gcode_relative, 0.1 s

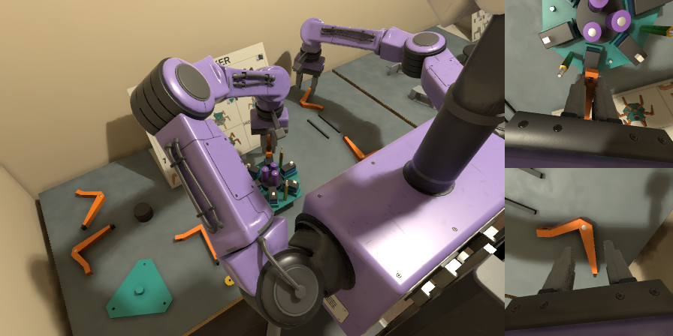R 645 -321 57, 0 0 -100, 84 54 0, 43. L 442 -7 108, -1 0 -100, 52 86 -1, 15. Base. Camera -47 360 745, 54 -35 -77, -56 -83 -2

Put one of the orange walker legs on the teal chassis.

T2 G91 G1 X0.0 Y0.0 Z0.0 A0.0 B0.0 C0.0 S6.8
